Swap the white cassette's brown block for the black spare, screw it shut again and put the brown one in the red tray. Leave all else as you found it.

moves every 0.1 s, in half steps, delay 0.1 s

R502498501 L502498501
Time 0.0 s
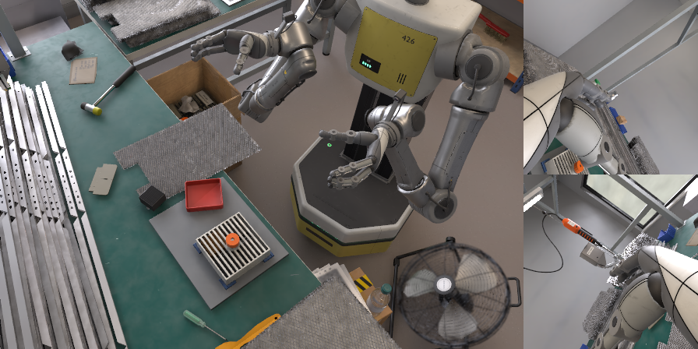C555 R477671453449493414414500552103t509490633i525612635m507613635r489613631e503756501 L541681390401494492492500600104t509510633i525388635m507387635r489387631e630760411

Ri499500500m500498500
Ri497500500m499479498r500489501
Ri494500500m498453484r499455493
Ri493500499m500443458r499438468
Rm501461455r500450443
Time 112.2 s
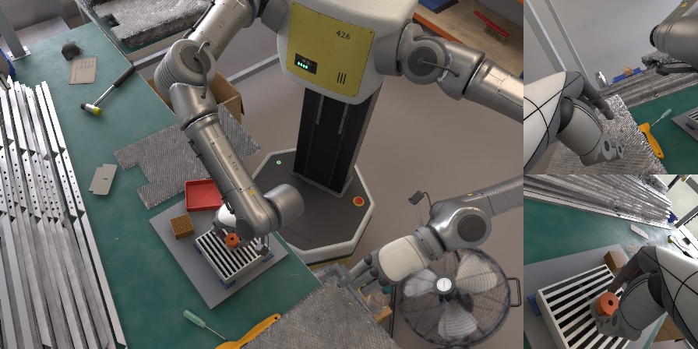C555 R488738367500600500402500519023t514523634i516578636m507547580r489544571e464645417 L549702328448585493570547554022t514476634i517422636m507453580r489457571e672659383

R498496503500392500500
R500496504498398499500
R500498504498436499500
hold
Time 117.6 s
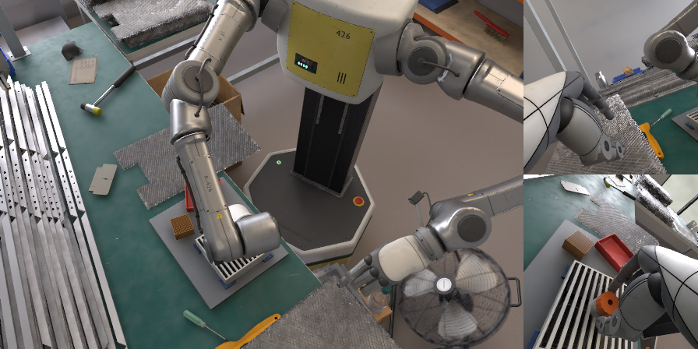C555 R488738367501600500439501579023t514523634i517578635m506547579r489543570e466656416 L549702328448585493570547554022t514476634i517422636m507453580r489457571e672659383

R499496502499390502500
R499496502499390502500
R499496502499390502500
R500498504500390500500
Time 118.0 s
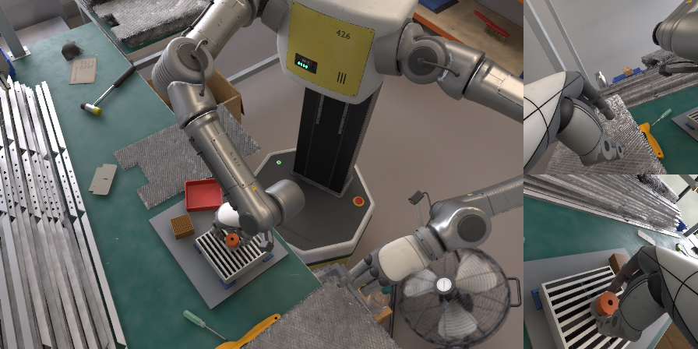C555 R488738367500600500402500519023t514523634i517578635m507547580r489543571e463646417 L549702328448585493570547554022t514476634i517422636m507453580r489457571e672659383

R500498504500398500500
R500496504500436500500
hold
hold
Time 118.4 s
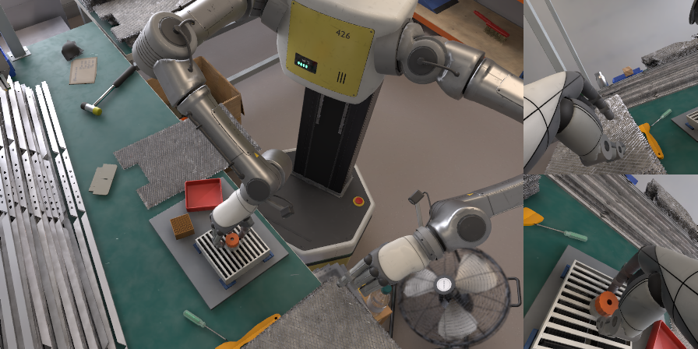C555 R488738367499600500413500452023t514523634i517578635m507547580r489543571e455637423 L549701329448585493570547554022t514476634i517422636m507453580r489457571e672659383

hold
R499498502498500499500
hold
Rt500503500i499498500
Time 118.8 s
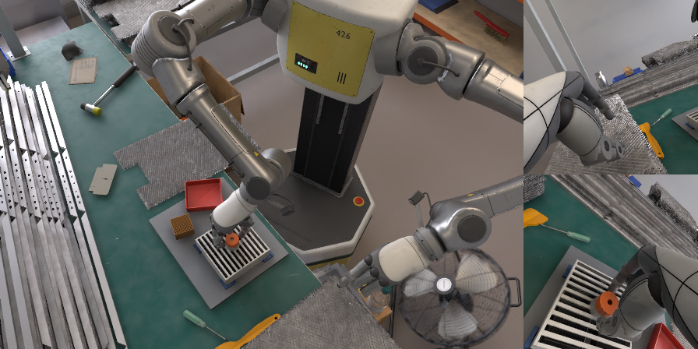C555 R488738367500600500412500452023t514523634i517578635m507547580r489543571e455637423 L549702328448585493570547554022t514476634i517422636m507453580r489457571e672659383

Rt501504500i500496500
Ri500496500
Rt500503500i500496500
Rt500498500i500496500
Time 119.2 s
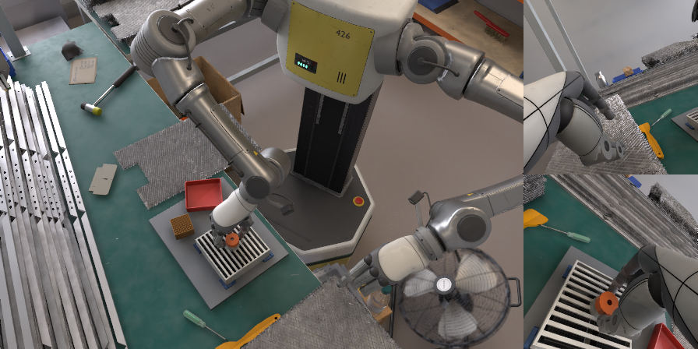C555 R488738367500600499412500452018t515526634i516575635m507547580r489543571e455637423 L549702328448585493570547554022t514476634i517422636m507453580r489457571e671659383

Ri500496500
Rt500502500i500498500
Rt501508499i501494498m500500498r500500498
Rt501512498i501490497m500500496r500500497
Rt500511498i501490497r500500497
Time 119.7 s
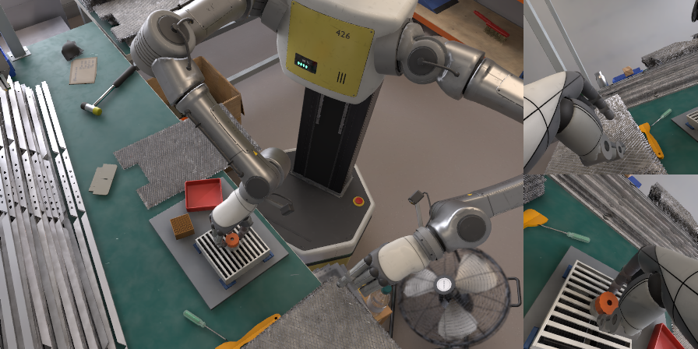C555 R488738367500600499412500452016t515527634i517573635m507547579r489543570e455637423 L549702328448585493570547554022t514476634i517422636m507453580r489457571e671659383

R501498503500526500500t500511498i501489498m500500497r500500497
R499498502500570500500t500510498m500500497r500500497e538528476
R499500502500602500500t500511498m500500497r500500497
R501500503500612500500t500511497m500500497r500501497
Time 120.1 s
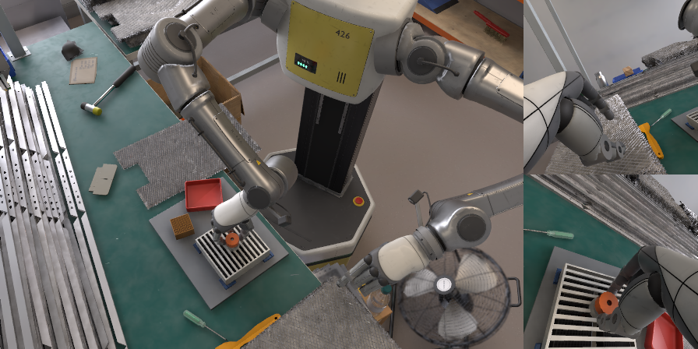C555 R488738367500600499400500493016t515527634i516572635m507547574r489543565e461642419 L549702328448585493570547554022t514476634i517422636m507453580r489457571e672659383

R501500503500614500500t500511497m500500497r500501497
R499500502500612500500t500511497m500500497r500501497
R499498502500614500500t500511497m500500497
R498500503500614500500t500511498m500501497r500501498
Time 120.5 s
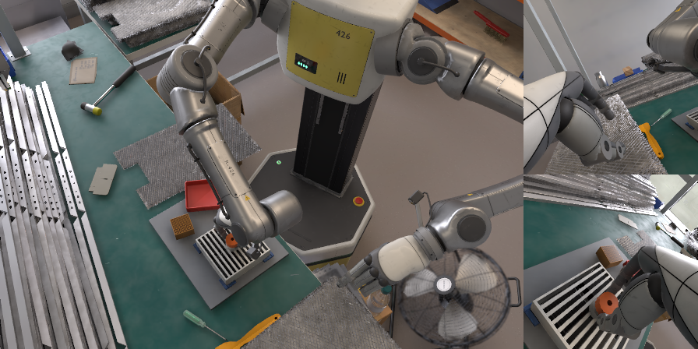C555 R488738367500600500428500570016t515527634i516572635m507547570r489545562e466655415 L549702328448585493570547554022t514476634i517422636m507453580r489457571e671659383

R498500503500612500500t500511498
R498500503500614500500t500511498r500502499
R498500503498614499500t500511497
R498500503498614499500t500511497
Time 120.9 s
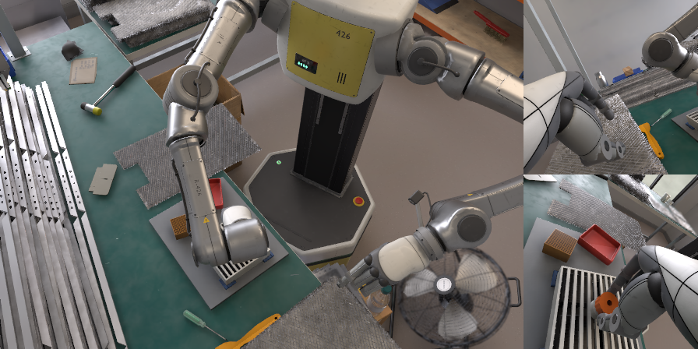C555 R488738367499600500502500600016t515527634i516572635m507548568r489547560e464666417 L549702328448585493570547554022t514476634i517422636m507453580r489457571e672659383

R496500502498616499500t500511497
R496500502498614499500t500511498
R495500504499614497500t500511498
R495500504499614497500t500510498
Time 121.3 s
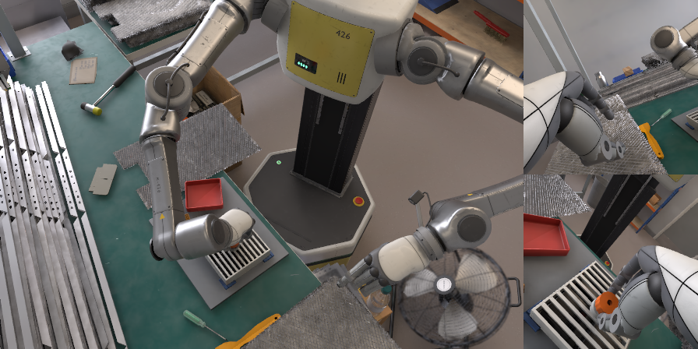C555 R488738367498600500568501573016t515528634i516572635m507548568r489547560e452671422 L549702328448585493570547554022t514476634i517422636m507453580r489457571e672659383

R497500505499616497500t500511498e401504574
R497500505498616499500t500510498
R497498505498590496500t500510498
R497498505498546496500t500510497i502490497
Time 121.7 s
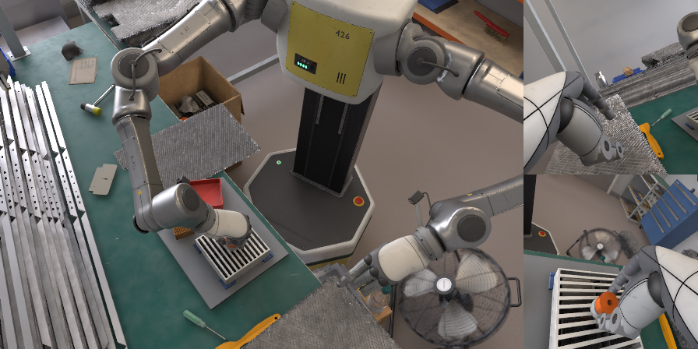C555 R488738367499600501600501494016t515528634i516572635m507548568r489547560e429670440 L549702329448585493570547554022t514476634i517422636m507453580r489457571e672659383

Rt500510497
Rt500510498i502489497
Rt499510498
R500498504498494499500t500505499i501495499
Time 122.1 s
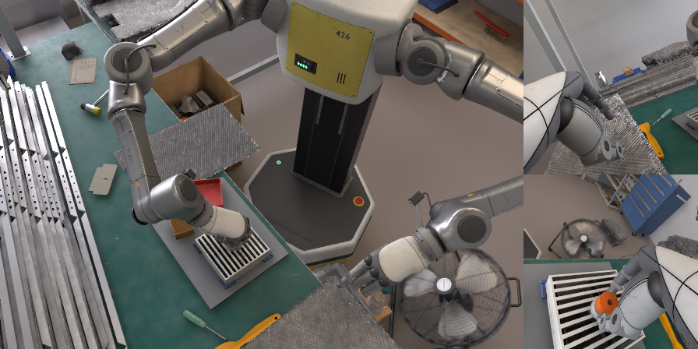C555 R488738367500600501599500488016t515528634i517572635m507548568r489547560e428671442 L549702328448585493570547554022t514476634i517422636m507453580r489457571e672659383

R500498504498486499500t500500499i499500500
R498498503499460502500t500499500i500501500
R498500503499424502500
R501500503500398500500t500499500i501500500
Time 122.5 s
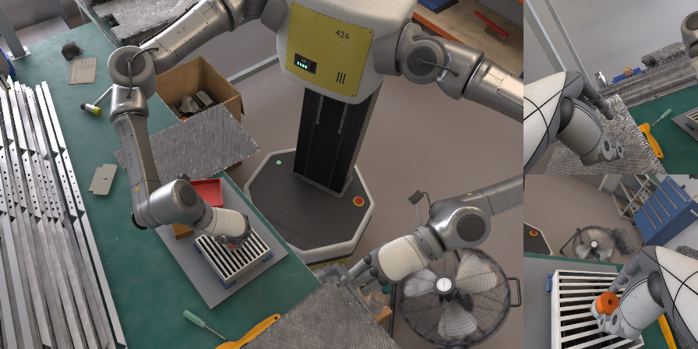C555 R487738367500600500598500519019t515527634i516575636m507548568r489547560e434672436 L549701329448585493570547554022t514476634i517422636m507453580r489457571e672659383

R501500503502390501500t500499500
R501498503501388503500t500498500i500501500
R501496503501388503500
R501496503501388503500i500502500m500499502r500499502
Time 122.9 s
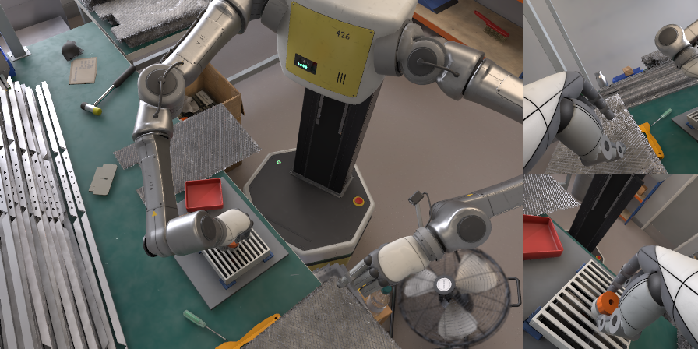C555 R487738367501600500562500578020t514525634i517576636m507548568r489547560e448671425 L549702328448585493570547554022t514476634i517422636m507453580r489457571e672659383

R501496503501390503500t500499500m500499506r500498505
R501498503500388504500m500498508r500499506
R500498504498388503500m500499508r500499506
R498496503499388502500m499500506r500499505
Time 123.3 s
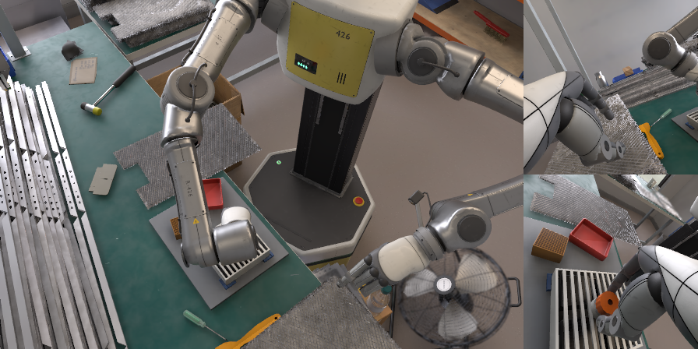C555 R488738367501600499475501597021t514524634i517577636m507546576r489545567e465663416 L549702328448585493570547554022t514476634i517422636m507453580r489457571e672659383

R498496503501390503500t500499501r500498504
R499498502501388503500r500499503
R499498502499388502500
R498496503499390502500m500500501
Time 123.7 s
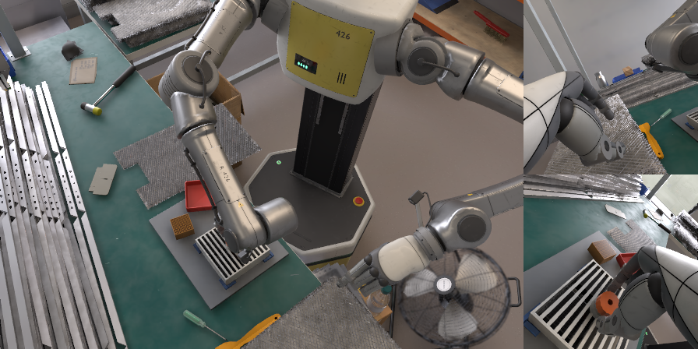C555 R488738367500600500418500557022t514523634i517578636m506547579r489543571e466654416 L549702328448585493570547554022t514476634i517422636m507453580r489457571e672659383

R498496503500390500500i499500500
R499496502500390500500
R501498503498390499500
R500498504498414499500
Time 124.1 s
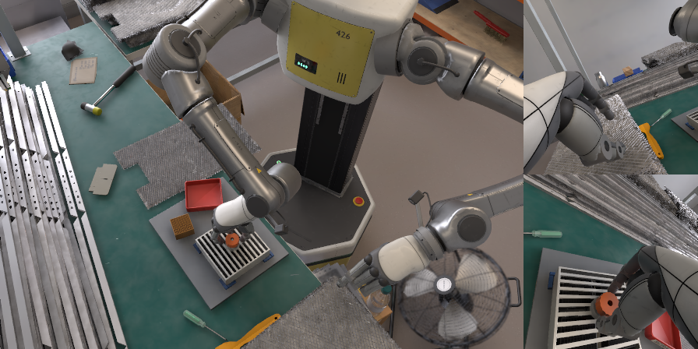C555 R488738367500600500405500469022t514523635i516578636m506546580r489544571e458639421 L549702328448585493570547554022t514476634i517422636m507453580r489457571e671659383

R500496504500458500500
hold
hold
hold
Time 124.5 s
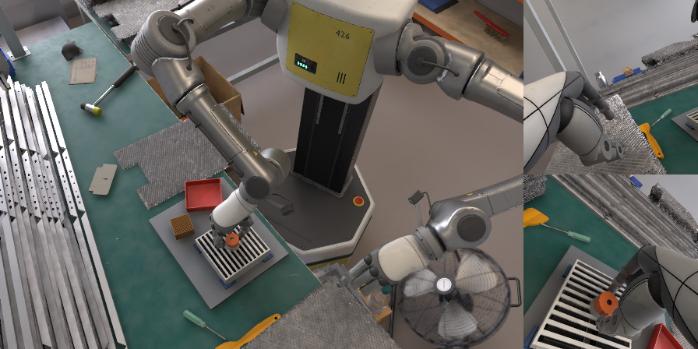C555 R488738367500600500413500451022t514523635i516578636m506546580r489544571e455637423 L549702328448585493570547554022t514476634i517422636m507453580r489457571e672659383

hold
Rt501503500i500497500
Rt501507500i500494500
Ri500494500
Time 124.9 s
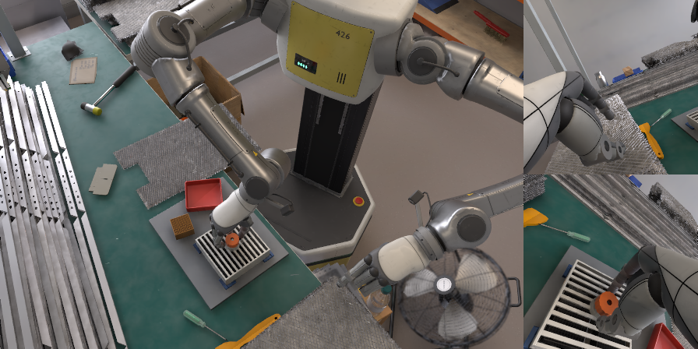C555 R488738367500600500412500452018t515526635i516576636m506546580r489544571e455637423 L549702328448585493570547554022t514476634i517422636m507453580r489457571e671659383

Rt500501500i500494500
Rt500504499i500496499
Rt501508498i501493498m500501499r500500499
Rt501513497i501489497m500500497r500500497
Rt501514497i501488497m500500496
R501498503498506499500t501513497r500500497
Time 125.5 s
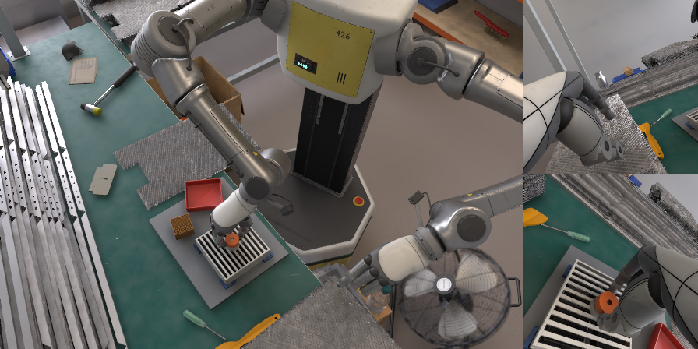C555 R488738367500600500412500452015t515528634i516573635m507547578r489544569e455637423 L549702328448585493570547554022t514476634i517422636m507453580r489457571e671659383

R499498502498542499500t501513497m500500497r500500497
R499498502500582500500t501513497m500500497r500500497
R499500502500602500500t501513497i502489497m500500497r500500497
R501500503500604500500t501513497m500500497r500501497
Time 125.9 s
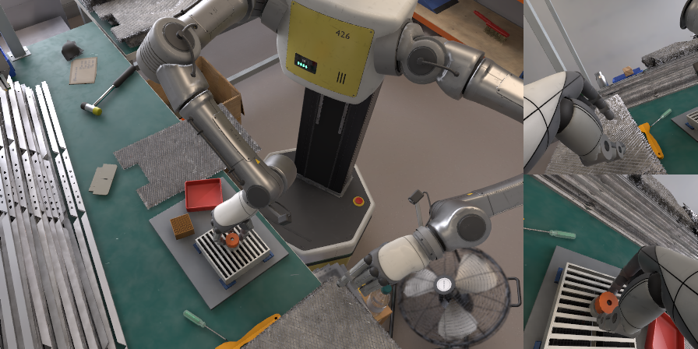C555 R488738367500600499401500489015t515528634i516572635m507547574r489544565e461643419 L549702328448585493570547554022t514476634i517422636m507453580r489457571e671659383

R499498502500606500500t501513497m500500497r500501497
R499498502500606500500t501513497m500500497r500501497
R499500502500606500500t501513497m500501497r500501498
R499500502500606500500t501513497
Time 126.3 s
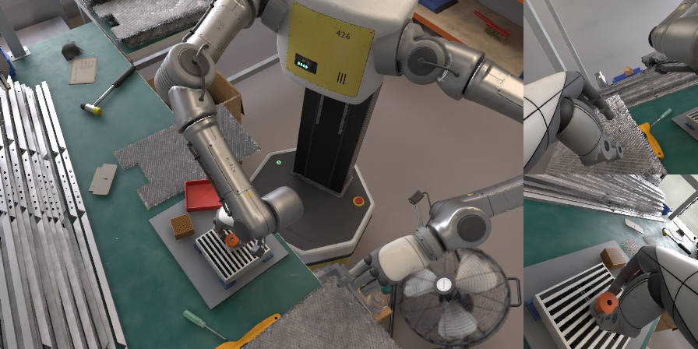C555 R488738367500600499422500562015t515528634i516572635m507547570r489545561e466655416 L549702328448585493570547554022t514476634i517422636m507453580r489457571e671659383

R498500503500606500500t501513497m500501499r500502499
R498498503500606500500t501513497m500501499
R498498503500604500500t501513497
R498500503500606500500t501513497
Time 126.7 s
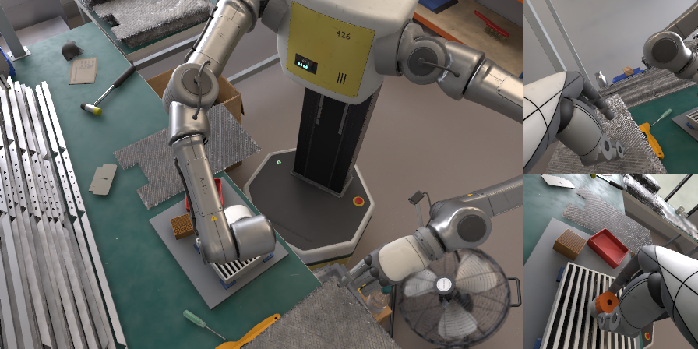C555 R488738367499600500487500599016t515528634i516572635m507548568r489547560e464666416 L549702328448585493570547554022t514476634i517422636m507453580r489457571e672659383

R498500503498606499500t501513497
R497498505499606497500t501513497e432524532
R495498504499606497500t501513497
R497498505499600497500t501513497
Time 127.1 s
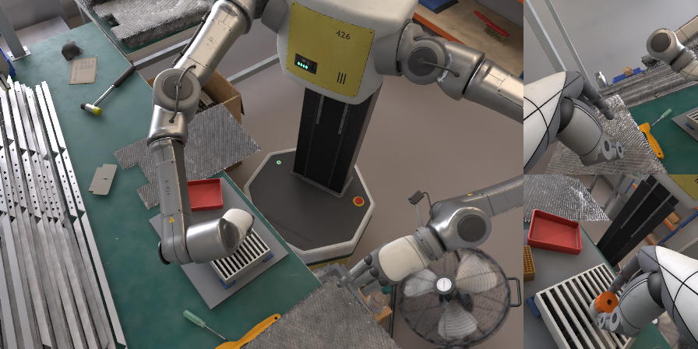C555 R488738367499600500552501586016t515528634i517572635m507549568r489547560e455670421 L549702328448585493570547554022t514476634i517422636m507453580r489457571e672659383

R498498503499564497500t501513497
R499498502499526497500t501512497
Rt501512497
Rt501512497
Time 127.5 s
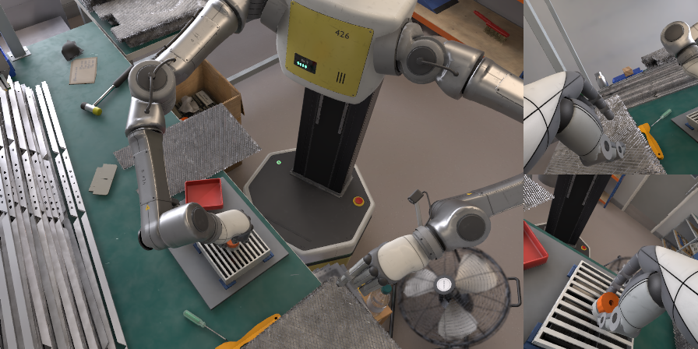C555 R488738367499600501585500552016t515528634i517573635m507549568r489547560e443672429 L549701329448585493570547554022t514476634i517422636m507453580r489457571e672659383

R499498502498504499500t501513497
R499498502498518499500t501513497
R501498503500532500500t501513497
R502498501500524500500t501512497
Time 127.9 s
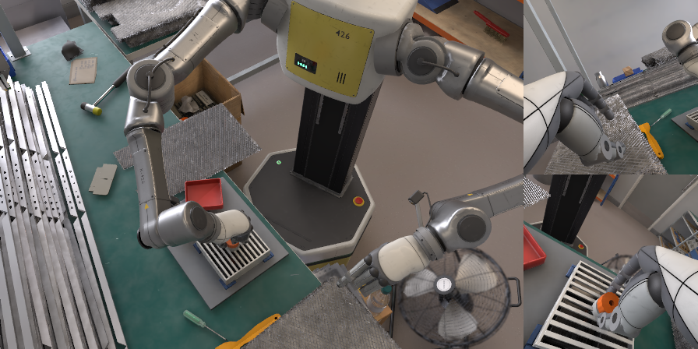C555 R487738367499600501589500545015t515529634i517572635m507549568r489547560e440672431 L549702329448585493570547554022t514476634i517422636m507453580r489457571e672659383

R500498500498510499500
R501498498
hold
R499498502500500500500
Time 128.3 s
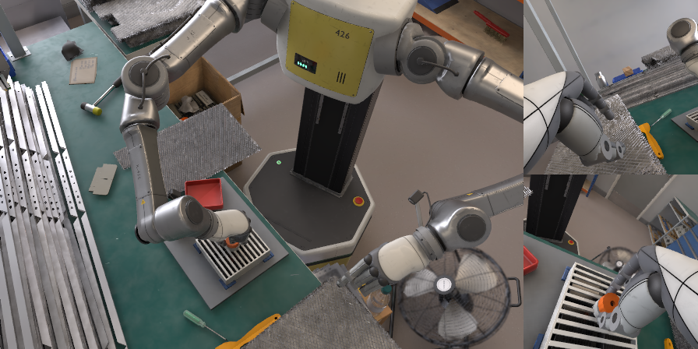C555 R487738368499600501592500539015t515529634i518572635m507549568r489547560e439672432 L549702329448585493570547554022t514476634i517422636m507453580r489457571e672659383

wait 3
Rt501510498i500491498
Rt500504499i500496499
Rt500499500i500501500
hold
Rt500499500
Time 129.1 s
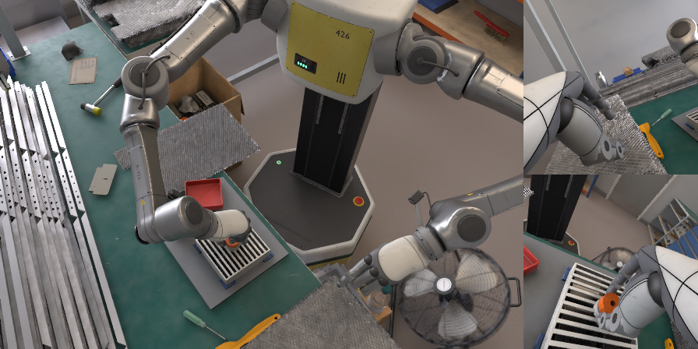C555 R487738367499600501592500539017t515528634i518574635m507549568r489547560e439672432 L549702328448585493570547554022t514476634i517422636m507453580r489457571e672659383

R501498503t500499500i500501500
Rt500498500i500502500
Rt499493500i500506500m500499503r500499502
Rt498491500i499509500m500499507r500497506
Ri499506500m500498508r500497507
Ri499503500m500499507r500498507
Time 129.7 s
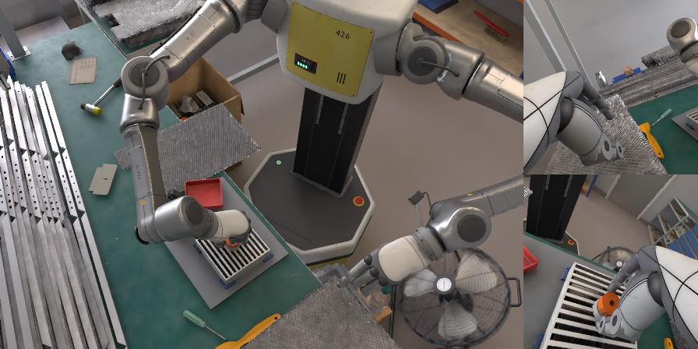C555 R487738367499600501592500539029t513520634i517582635m507547573r489545564e439672432 L549702328448585493570547554022t514476634i517422636m507453580r489457571e672659383

Rm500500505
Rr500500503
R499488502m500500502
R500474500498502499500
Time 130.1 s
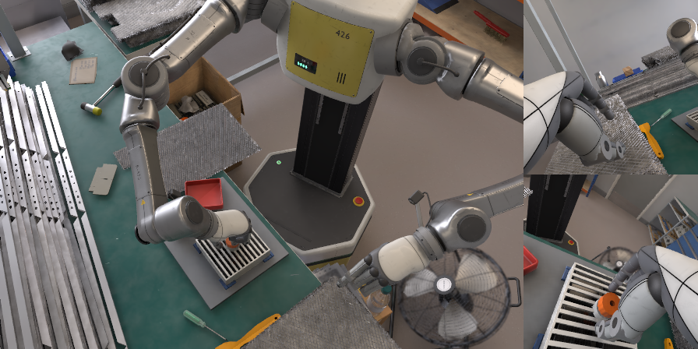C555 R487738368499600501592500539031t513518634i516583635m507547579r489543570e439672432 L549702328448585493570547554022t514476634i517422636m507453580r489457571e672659383

R503466499m500500501
R501466503500498500500
R498476503500468500500
R499490502500428500500
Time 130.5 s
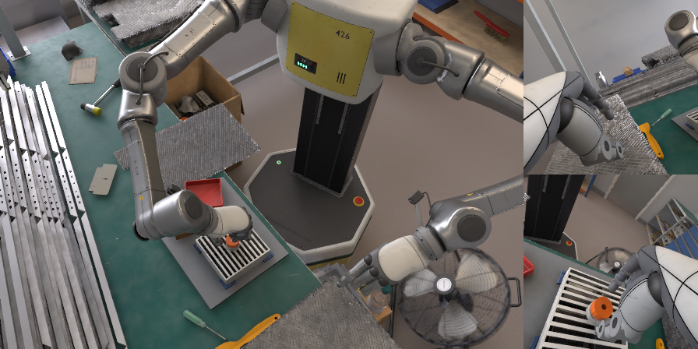C555 R488732367500600500591500541031t513518634i516583635m507547580r489544571e440668430 L549702329448585493570547554022t514476634i517422636m507453580r489457571e672659383

R502498501502406501500
R503498502502402501500
R501498503501402503500
R500498504499400502500
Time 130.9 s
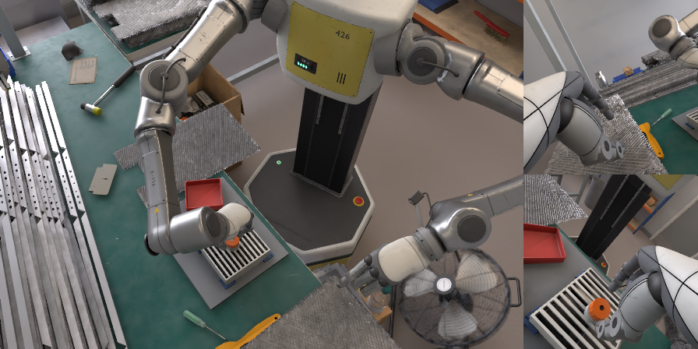C555 R488731367500600500554500584031t513517634i516583635m507547580r489544571e452667422 L549702328448585493570547554022t514476634i517422636m507453580r489457571e672659383

R500496504499400502500e563458472
R500496504501402503500
R500498504501402503500
R501500503501402503500
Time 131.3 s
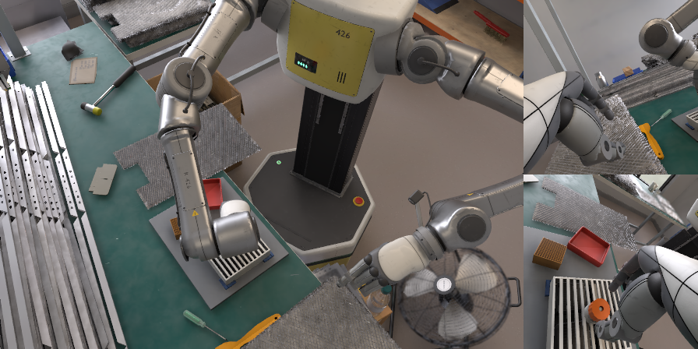C555 R487731367500600499485501599031t513517634i516583635m507547580r489544571e464658416 L549701328448585493570547554022t514476634i517422636m507453580r489457571e672659383

R499498502499402502500e514446499
R500498504499400502500
R500496504502402501500
R498494503500406500500
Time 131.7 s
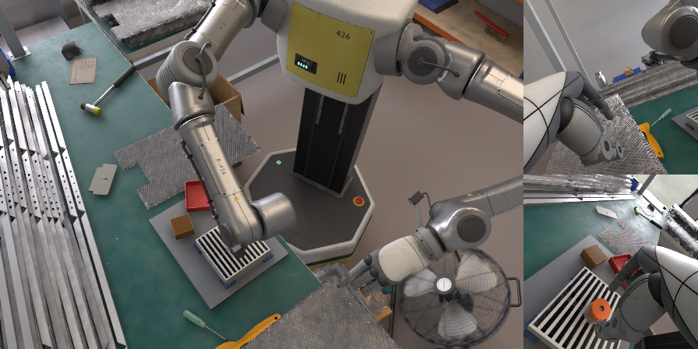C555 R488732367500600499417501556031t513517634i516583635m507547580r489544571e465645417 L549702328448585493570547554022t514476634i517422636m507453580r489457571e672659383

R493496508497432501500
R486498512493468500500
R474498517488484500500
R460496525482482499500e441482533
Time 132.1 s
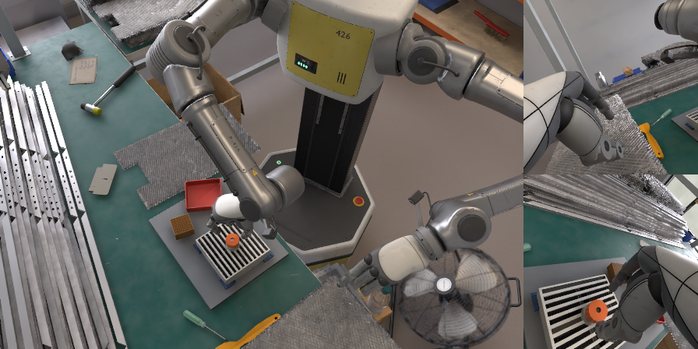C555 R486731368500600497402501519031t513517634i516583635m507547580r489544571e461639419 L549702329448585493570547554022t514476634i517422636m507453580r489457571e671659383

R451494532479478497500e429482542
R447496534476478497500
R446498536476478497500
R446500536476476497500
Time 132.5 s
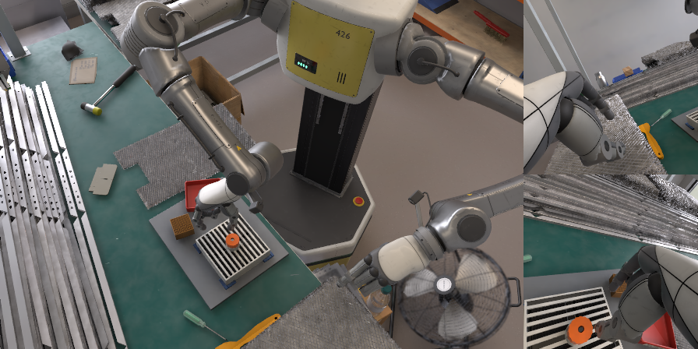C555 R477731373503598482400504504031t513517634i516583635m507547580r489544571e448634428 L549701329448585493570547554022t514476634i517422636m507453580r489457571e672659383

R447502534476476497500
R447504534476476497500
R446506533476476497500
R445508535475476499500
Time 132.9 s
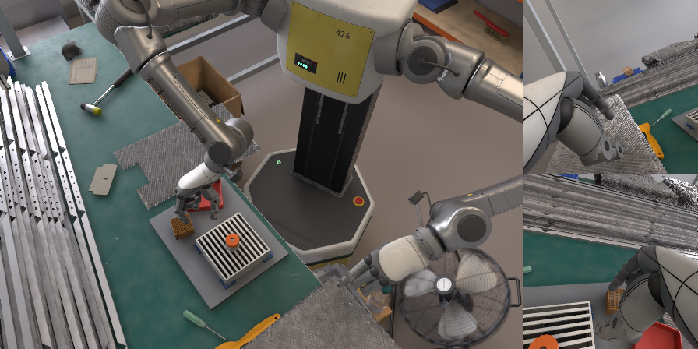C555 R465731380511593465402505482031t513517634i516583635m507547580r489544571e430630444 L549702328448585493570547554022t514476634i517422636m507453580r489457571e672659383

R449510532476476497500
R452512530478478498500
R462510524482484499500
R475506518487490499500
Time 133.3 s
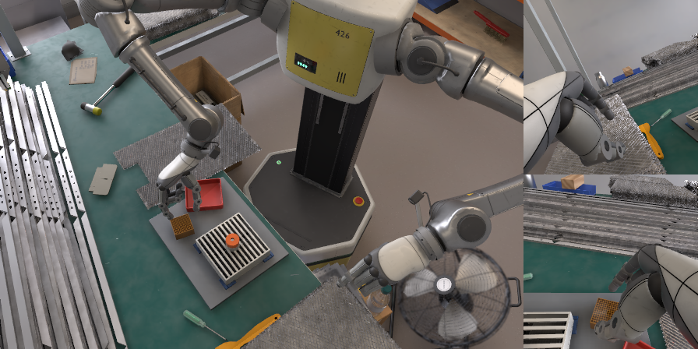C555 R454734385519586452406501465031t513517634i516583635m507547580r489544571e419633458 L549702329448585493570547554022t514476634i517422636m507453580r489457571e672659383

R488502509494494499500
R495500504
hold
hold
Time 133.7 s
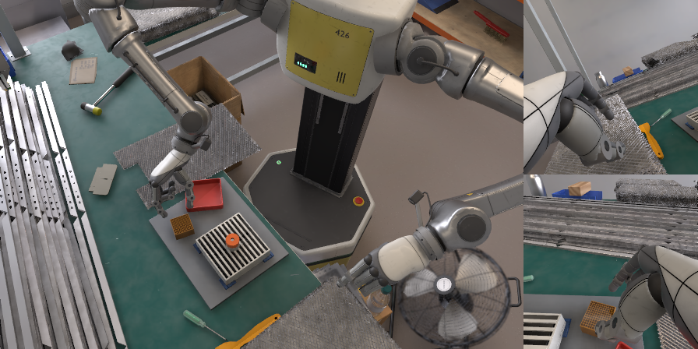C555 R452734386522584450408501461031t513517634i516583635m507547580r489544571e417634461 L549702328448585493570547554022t514476634i517422636m507453580r489457571e672659383

hold
hold
R501508498t500498500i500503500
R504518493t499496500i500505500e507514481
R507530488i500504500e509524473
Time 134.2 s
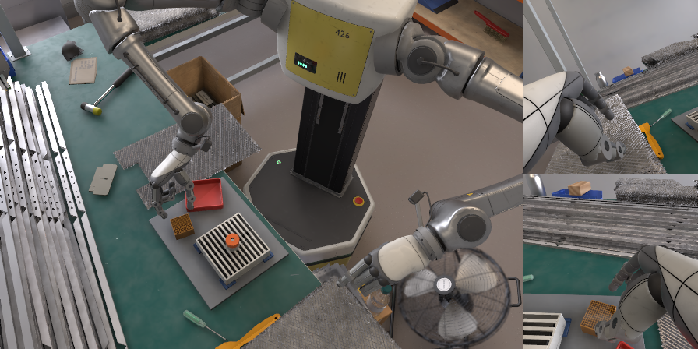C555 R453736386522584450408501462034t513516634i516586636m507547580r489544571e418636459 L549702329448585493570547554022t514476634i517422636m507453580r489457571e672659383

R506538485499500502500e512532468
R504536489
R502530497
R502524501
